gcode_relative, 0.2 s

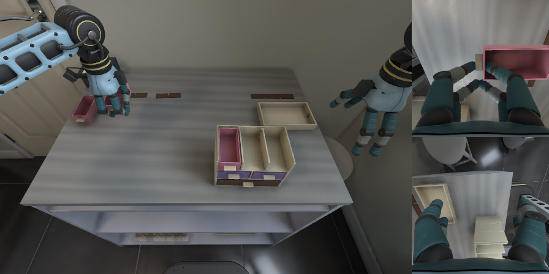R 427 -345 178, 1 0 -100, -100 5 -1, 112, tips 19 -71 129, 19 71 129, -19 71 129, -19 -71 129. L 526 243 131, -1 0 -100, 100 -2 -1, 8, tips 19 11 130, 19 -14 130, -19 -7 129, -19 3 129. Base. Head 0 53. Camera 128 -1 528, 60 0 -80, 0 -100 0

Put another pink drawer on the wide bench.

T2 G91 G1 X19.4 Y27.3 Z-6.8 A-0.4 B0.1 C0.4 S0.0
